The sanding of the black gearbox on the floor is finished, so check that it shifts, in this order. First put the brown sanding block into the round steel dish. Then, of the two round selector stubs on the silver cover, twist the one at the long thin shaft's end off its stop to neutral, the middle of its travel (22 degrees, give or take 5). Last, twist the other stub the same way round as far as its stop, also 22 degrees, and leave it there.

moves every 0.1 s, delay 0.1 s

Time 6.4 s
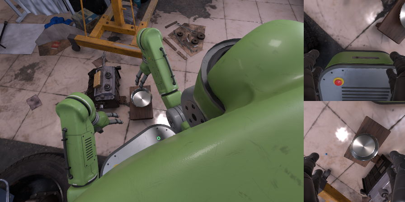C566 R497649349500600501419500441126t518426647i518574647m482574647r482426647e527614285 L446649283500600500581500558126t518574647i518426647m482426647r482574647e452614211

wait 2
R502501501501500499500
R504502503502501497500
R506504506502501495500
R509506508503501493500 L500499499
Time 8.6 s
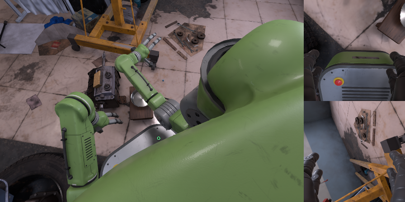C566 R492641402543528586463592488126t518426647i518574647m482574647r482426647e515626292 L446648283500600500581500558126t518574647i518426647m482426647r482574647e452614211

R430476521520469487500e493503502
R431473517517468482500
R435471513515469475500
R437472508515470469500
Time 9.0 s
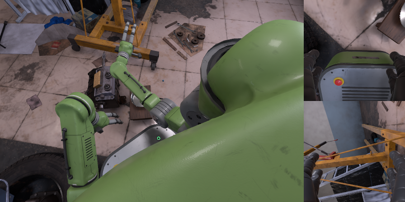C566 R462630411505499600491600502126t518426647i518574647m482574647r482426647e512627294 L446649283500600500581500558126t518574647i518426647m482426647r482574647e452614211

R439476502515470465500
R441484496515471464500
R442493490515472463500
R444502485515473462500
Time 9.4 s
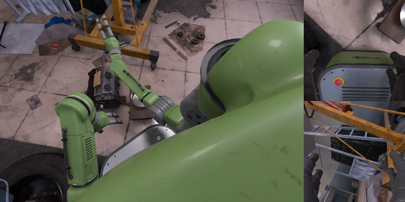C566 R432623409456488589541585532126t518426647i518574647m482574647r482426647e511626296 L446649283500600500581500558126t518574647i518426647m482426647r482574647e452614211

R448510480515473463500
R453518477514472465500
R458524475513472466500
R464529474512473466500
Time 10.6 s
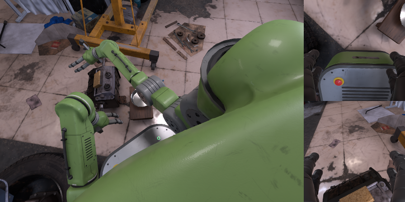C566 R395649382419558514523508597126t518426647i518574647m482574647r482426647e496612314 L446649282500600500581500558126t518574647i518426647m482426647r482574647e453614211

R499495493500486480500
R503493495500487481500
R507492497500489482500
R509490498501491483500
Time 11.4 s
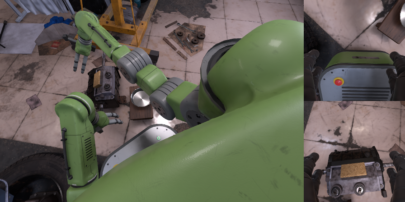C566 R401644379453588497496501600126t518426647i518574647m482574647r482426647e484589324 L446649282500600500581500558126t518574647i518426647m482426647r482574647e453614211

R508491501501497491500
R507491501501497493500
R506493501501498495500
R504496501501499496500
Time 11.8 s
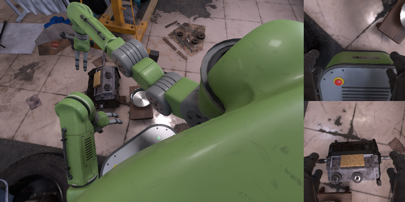C566 R404641380463593496492501600126t518426647i518574647m482574647r482426647e482584326 L446648282500600500581500558126t518574647i518426647m482426647r482574647e453614211

R502498500
hold
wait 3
R501498500
hold
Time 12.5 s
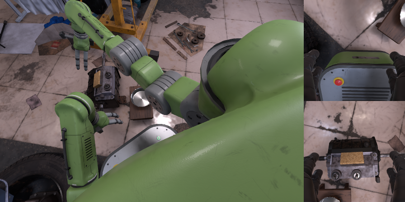C566 R405641380465594497491500600126t518426647i518574647m482574647r482426647e481583326 L446649282500600500581500558126t518574647i518426647m482426647r482574647e453614211

hold
R500499499
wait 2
R501501499 L500502500
R501507499e500507501 L500507500e500508501
R500514500e500515501 L501514500e500515500
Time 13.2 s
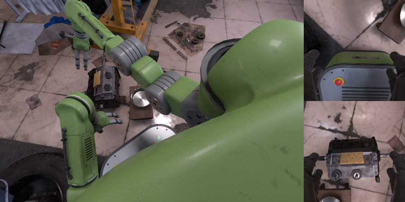C566 R405641380465594497491500600126t518426647i518574647m482574647r482426647e481584326 L446649282500600500581500558126t518574647i518426647m482426647r482574647e453615211

R500521500e500521501 L501521500e500521500
R500525500e500523501 L500526500e500526500
R501526499e500524500 L500527499e500527500
R501523499e500524500 L500524499e500524500
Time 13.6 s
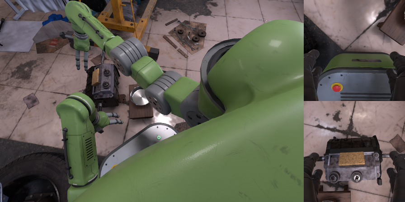C565 R404647382465594497492500600126t518426647i518574647m482574647r482426647e480588328 L445655284500600500582500558126t518574647i518426647m482426647r482574647e451620213

R500521500e500523501 L500522499e500523500
R500521500e500522501 L500521500e500522500
R500520500e500521501 L501520500e500520501
R501519499e500521500 L501520500e500520500
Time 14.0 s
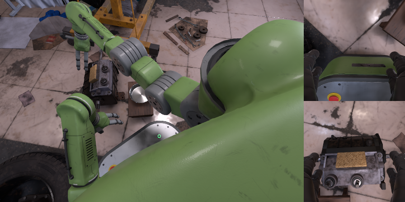C566 R410644379465594497491500600126t518426647i518574647m482574647r482426647e487586326 L452652282500600500581500559126t518574647i518426647m482426647r482574647e458617210

R501518499e500520500 L500519500e500520500
R500514499e499518501 L500514500e499516501
R500507500e499511501 Le499509501
Re500503501 L500501499
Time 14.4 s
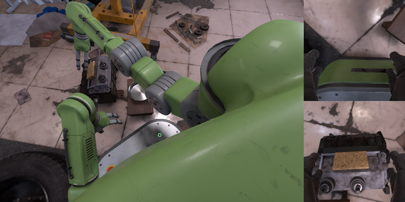C566 R404645377465594496491500600126t518426647i518574647m482574647r482426647e481587324 L446653280500600500581500559126t518574647i518426647m482426647r482574647e453618209

hold
hold
hold
R498509494500499500500e499510498
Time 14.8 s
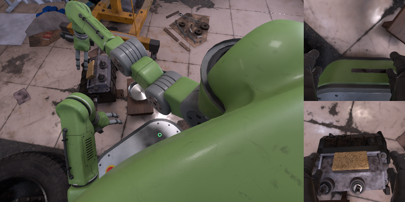C566 R405642379465594496490500599126t518426647i518574647m482574647r482426647e482584327 L448650283500600500580500560126t518574647i518426647m482426647r482574647e455615211

R495519490500498500500e498519495
R494530490
R492532493
R494529496
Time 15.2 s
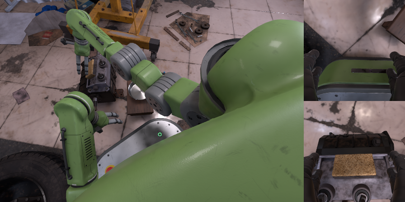C566 R399652378465594496491501600126t518426647i518574647m482574647r482426647e476590326 L442649284500600500582500557126t518574647i518426647m482426647r482574647e448614212

R496522499
R497515499
R498509499
R499504500
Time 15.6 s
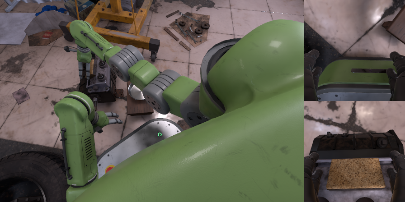C566 R398660378465594496491501600126t518426647i518574647m482574647r482426647e475591326 L442649284500600500582500557126t518574647i518426647m482426647r482574647e448615212

hold
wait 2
Rt500505500i500495500m500495500r500505500
Rt500511500i500489500m500489500r500511500
Rt500511500i500489500m500489500r500511500
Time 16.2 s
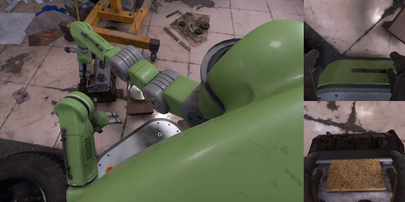C566 R398660378465594496491500600125t518429647i518571647m482571647r482429647e475591326 L442649284500600500582500557126t518574647i518426647m482426647r482574647e448615212

Rt500506501i500498501m500498501r500502501
Rt500509502i500484503m500484503r500516503
Rt500520503i500467502m500467502r500533502
Rt500528500i500454497m500454497r500546497
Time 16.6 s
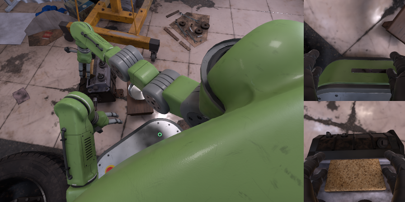C566 R398660378465594496491500600099t518442648i518557649m482561648r482439649e475591326 L442649284500600500582500557126t518574647i518426647m482426647r482574647e448615212

Rt500522499m500455497
Rt500483497i500525497m500500498r500500498
Rt500476498
Rm500500498r500500498
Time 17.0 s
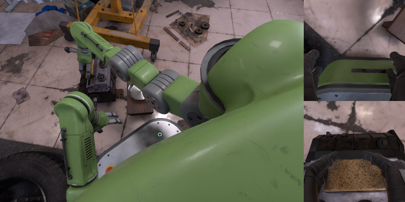C566 R398660378465594496491500600068t518453649i518536649m482561647r482439647e475591326 L442649284500600500582500557126t518574647i518426647m482426647r482574647e448615212

Ri500514498m500498499
Rr500502499
Rr500503500
Rm500497500
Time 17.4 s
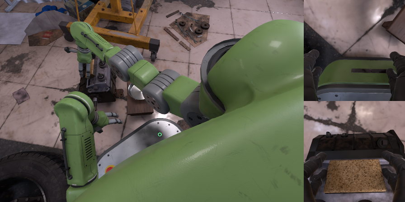C566 R398660378465594496491500600103t518440647i518559647m482562646r482438645e475591326 L442649284500600500582500557126t518574647i518426647m482426647r482574647e448615212

Rr500504501
hold
Rm500496501
R500497499r500504501
R500493499m500495502r500505502
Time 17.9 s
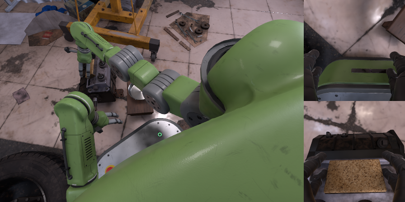C566 R398660378465594496491500600103t518440647i518559647m482562645r482438646e475591326 L442649284500600500582500557126t518574647i518426647m482426647r482574647e448615212

R500486500500499501500
R501478500
R504468499499498503500
R509458497498497506500m500494501r500506501
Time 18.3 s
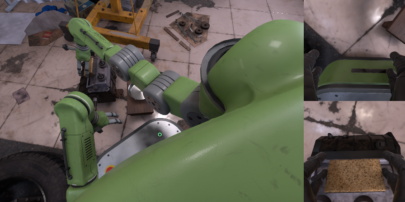C566 R398653378464593496490500599103t518440647i518560647m482561646r482439647e477590326 L442649284500600500582500557126t518574647i518426647m482426647r482574647e448615212

R520459494498497509500
R535469489497496509500e535520487
R546484485497495509500r500506501
R549495483497496508500m500493502
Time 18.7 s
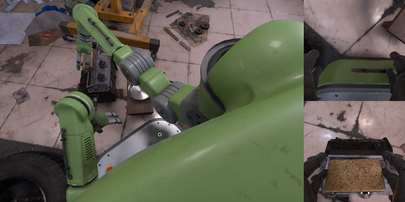C566 R408638374453588492485501599103t518440647i518560647m482561646r482439647e491597320 L442649284500600500582500557126t518574647i518426647m482426647r482574647e448615212

R550502482497496507500r500507501
R550504482497496507500
R550505482497496507500m500493501
R550505483497496507500
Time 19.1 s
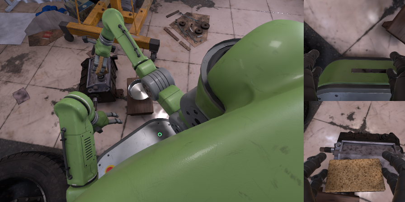C566 R429638366443581488480501598103t518440647i518560647m482561647r482439647e507607309 L442649284500600500582500557126t518574647i518426647m482426647r482574647e448615213

R551504483497496507500m500492501r500508501
R551504482497496507500
R550505482497496507500
R551506482497496507500e522506478
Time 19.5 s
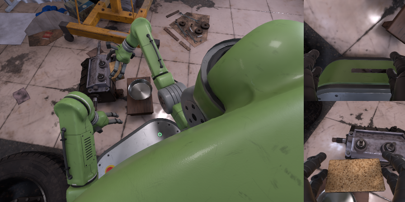C566 R453640358434573482475501597103t518440647i518560647m482561647r482439646e520611298 L442649284500600500582500557126t518574647i518426647m482426647r482574647e448615213

R550510483497496507500m500492500e519507480
R547518483497495508500
R539529485497495509500m500491500r500509501
R529539489497495509500m500491501
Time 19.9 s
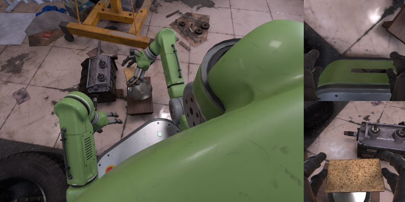C566 R470645351428565477470500595103t518440647i518560647m482561646r482439646e526614289 L442649284500600500582500557126t518574647i518426647m482426647r482574647e448615213

R518540493497496507500
R509532497498497505500
R503521498499499503500
R501509499r500510501
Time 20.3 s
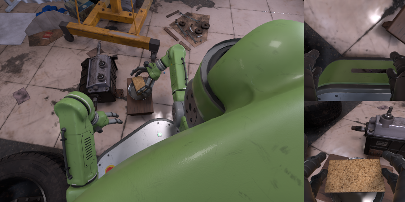C566 R477660349423557471465500594103t518440647i518560647m482561646r482439646e527619290 L442649284500600500582500557126t518574647i518426647m482426647r482574647e448615213

Rm500490502
hold
hold
R498508501501500498500
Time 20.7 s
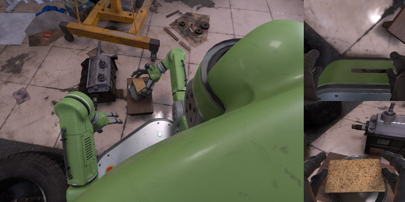C566 R477661348423557471465500594103t518440647i518560647m482561646r482439646e527619290 L442649284500600500582500557126t518574647i518426647m482426647r482574647e448615213

R497516502501500497500
R497519502m500489502 L500500500
R499517501r500510501
R500513500
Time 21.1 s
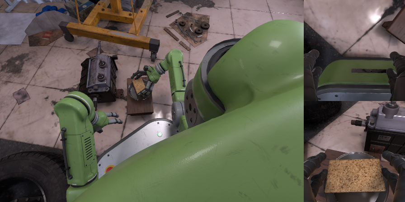C566 R476668349424559471465501594103t518440647i518560647m482561646r482439646e527622291 L442649284500600500582500557126t518574647i518426647m482426647r482574647e448615213

R500509500m500489502
Rr500511502
Rm500488502
hold
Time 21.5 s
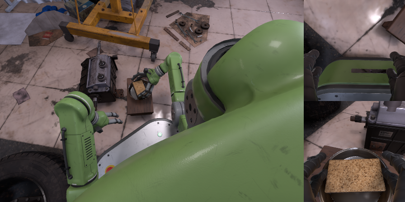C566 R476671349424559472465500594103t518440647i518560647m482561647r482439646e527623291 L442649284500600500582500557126t518574647i518426647m482426647r482574647e448615213

hold
Rt500494500i500506500m500494502r500505502
Rt500491500i500509500m500498503r500501503
Rm500500503r500499503
Rm500500502r500498502
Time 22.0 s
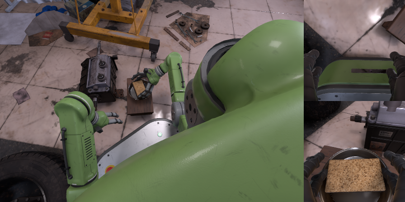C566 R476671349424559472465500594118t518433647i518567647m482562648r482438648e527623291 L442649284500600500582500557126t518574647i518426647m482426647r482574647e448615213

Rm500501501r500497500
Rm500502500r500495498
Rm500503498r500494497
Rm500504498r500493497
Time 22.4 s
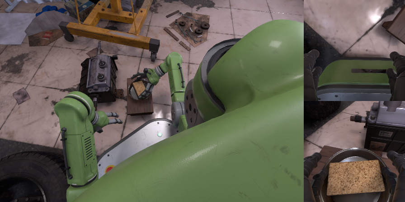C566 R476671349424559472465500594122t518431647i518569647m482564649r482437649e527623291 L442649284500600500582500557126t518574647i518426647m482426647r482574647e448615213

Rm500504498r500493497
Rr500492497
Rm500505498r500491497
R500497499r500491497
R500492499m500506498r500490497
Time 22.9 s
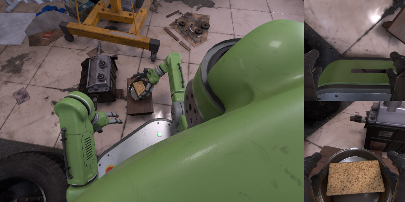C566 R476671349424559472465500594122t518431647i518569647m482566647r482432646e527622291 L442649284500600500582500557126t518574647i518426647m482426647r482574647e448615213

R499482500m500505498r500496499
R499471501501500499500m500501500r500502501
R495463503501502495500m500499500r500504502
R488459508501505490500
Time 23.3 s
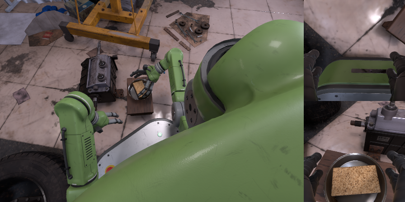C566 R475660350426562474467501594122t518431647i518569647m482570646r482429646e527618290 L442649284500600500582500557126t518574647i518426647m482426647r482574647e447615213

R481461511501508486500
R477466513501509484500r500501500e491487509
R474471516501509484500e488488516
R471476519501508485500
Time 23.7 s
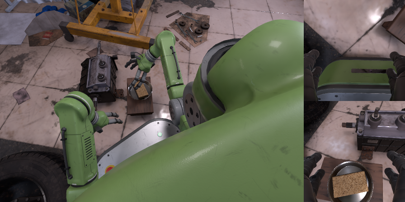C566 R466646356439577483480506598122t518431647i518569647m482569646r482431647e523612293 L442649284500600500582500557126t518574647i518426647m482426647r482574647e448615213

R467481521502509485500
R464486523502509484500
R461490524502509484500
R460492526502509484500
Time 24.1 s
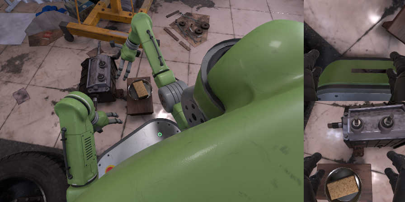C566 R449640368460591491495508600121t518431647i518569647m482569646r482431646e512605306 L442649284500600500582500557126t518574647i518426647m482426647r482574647e448615213

R468494520502507488500
R484497509
hold
R501500500501501500500
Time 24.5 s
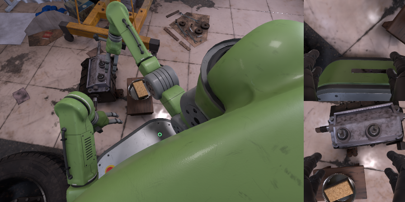C566 R443639371467594493500507600121t518431647i518569647m482569646r482431646e504600312 L442649284500600500582500557126t518574647i518426647m482426647r482574647e448615213

hold
hold
R484497511501503494500t500505500i500494500m500493500r500506500
R467495521501506487500t500511500i500489500m500488500r500512500
